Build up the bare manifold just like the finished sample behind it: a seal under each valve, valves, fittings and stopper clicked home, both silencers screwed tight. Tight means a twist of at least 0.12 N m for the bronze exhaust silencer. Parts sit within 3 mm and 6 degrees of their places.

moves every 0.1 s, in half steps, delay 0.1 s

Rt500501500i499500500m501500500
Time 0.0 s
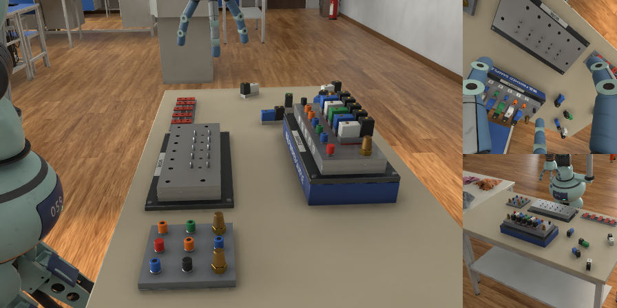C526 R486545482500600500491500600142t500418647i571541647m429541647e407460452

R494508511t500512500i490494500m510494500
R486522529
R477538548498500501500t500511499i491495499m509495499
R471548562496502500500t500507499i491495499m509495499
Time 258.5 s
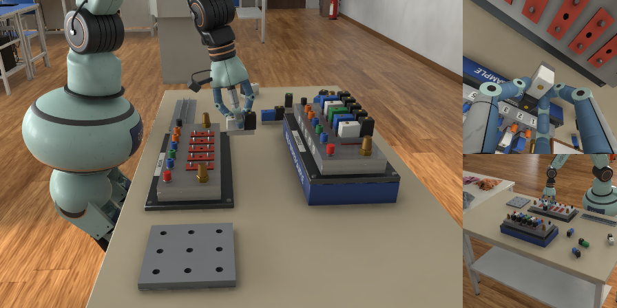C526 R499590478522598496494505600016t500478646i505511641m494511641e442466522

R479500411497504499500
R483500427t500528485m518480482
R488500451m517482484
R496498476
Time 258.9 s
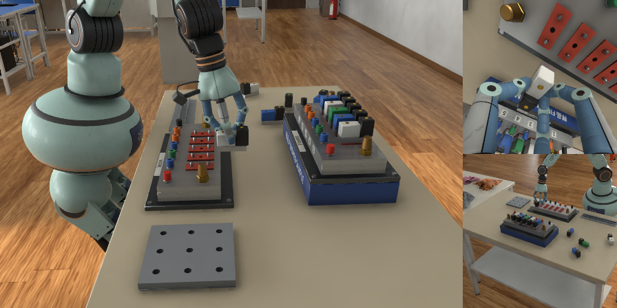C526 R494591458522597495497506600016t500477646i505511641m494511641e443470512

hold
R500498500
hold
B499500500
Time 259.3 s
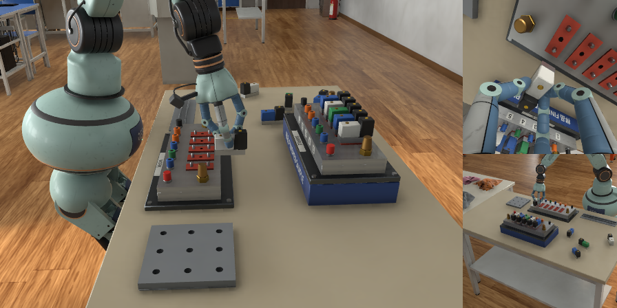C526 R494590455522597494497506600016t500477646i505511641m494511641e443470510

B490500500
B475500500
B463500500
B460500500
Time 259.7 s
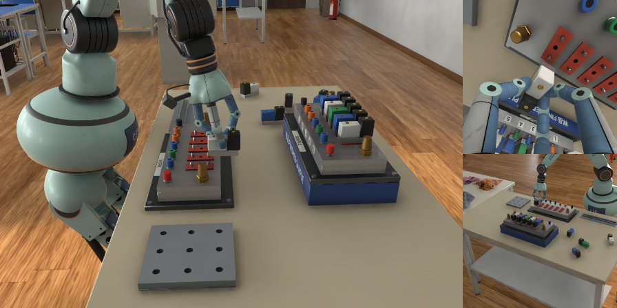C526 R488591455521597494497507600016t500477646i505511641m494511641e439470510

B469500500
B485500500
hold
R509504501501500502500
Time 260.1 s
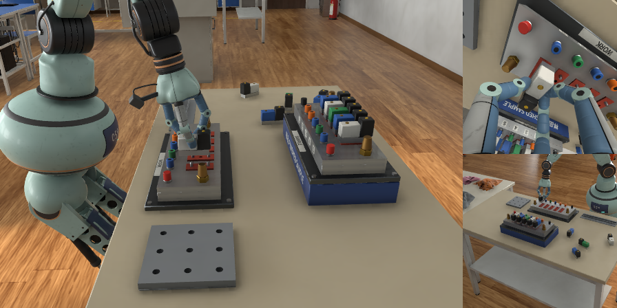C526 R475590454522597494497507600016t500477646i505511641m494511641e425470510

hold
R496498500
hold
hold
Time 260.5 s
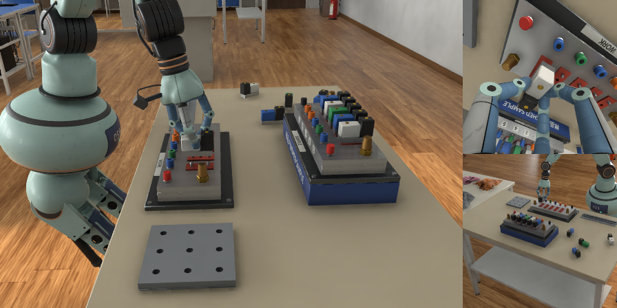C526 R476590454522597495497506600016t500477646i505511641m494511641e426470510

hold
R502508499
R504516498501498497500
R506518498500498496500
